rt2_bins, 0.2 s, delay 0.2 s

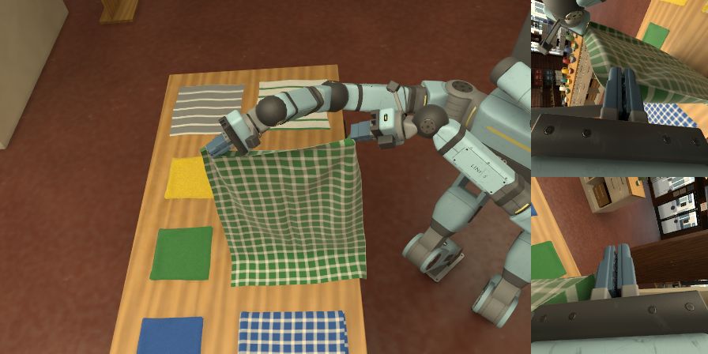R 841 -523 559, 92 -29 -26, 14 -37 92, 2. L 573 -291 568, 50 -78 -37, -41 17 -89, 2. Camera 1197 166 1433, -35 -49 -80, -72 69 -10

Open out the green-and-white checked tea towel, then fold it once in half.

0 142 142 143 126 108 135 247 143 142 142 134 117 134 247
